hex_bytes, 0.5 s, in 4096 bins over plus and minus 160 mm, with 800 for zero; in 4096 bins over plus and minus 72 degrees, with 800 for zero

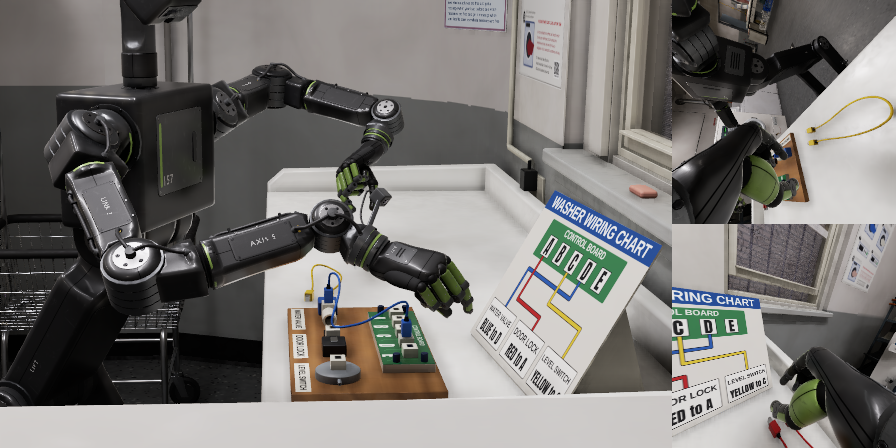R 179 471 1527, 57 81 14, 66 -34 -67, 14, tips 15 27 124, 15 67 126, 6 44 75, -10 40 66, -21 39 59. L 57 455 2189, 22 82 -53, 92 0 39, 17, tips 15 -24 125, 15 -70 126, 7 -43 74, -10 -40 66, -22 -39 59. Base. Camera 1478, 0 22 98, 100 0 0

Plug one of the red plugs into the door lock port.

76E88989D7C6832A48DBD800800800800800800800800800800800800800800800800800800800800800D23800800800800800800800800800800800800800800800800800800
